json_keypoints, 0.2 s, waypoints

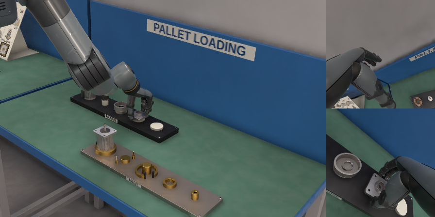R 513 -294 45, 0 0 -100, 98 -20 0, 53, tips 17 10 124, 27 80 124, 6 80 124, -14 43 56. L 578 -54 647, 0 0 -100, -100 0 0, 96, tips 17 13 122, 29 -106 123, 6 -107 125, -18 -107 121. Camera -696 -1005 769, 80 40 -45, 47 -88 5
{"right": {"points": [512.7, -293.9, 164.7, 477.2, -286.6, 44.6, 549.0, -301.5, 44.8], "thumb": [16.9, 10.2, 123.6], "index": [26.6, 79.8, 124.4], "middle": [5.6, 80.2, 124.4], "ring": [-13.6, 42.8, 56.5]}, "left": {"points": [577.7, -54.0, 766.9, 519.7, -54.0, 646.9, 635.7, -53.9, 646.9], "thumb": [16.8, 12.6, 122.0], "index": [29.1, -106.0, 123.5], "middle": [5.6, -106.9, 124.6], "ring": [-18.0, -107.0, 121.0]}}

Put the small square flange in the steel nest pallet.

{"right": {"points": [508.5, -297.7, 191.1, 480.1, -290.2, 71.1, 537.6, -302.4, 71.1], "thumb": [17.7, 21.7, 122.8], "index": [25.6, 73.1, 123.6], "middle": [5.6, 74.6, 123.5], "ring": [-13.4, 42.8, 56.4]}, "left": {"points": [577.4, -54.0, 766.7, 519.5, -53.9, 646.7, 635.5, -53.9, 646.7]}}
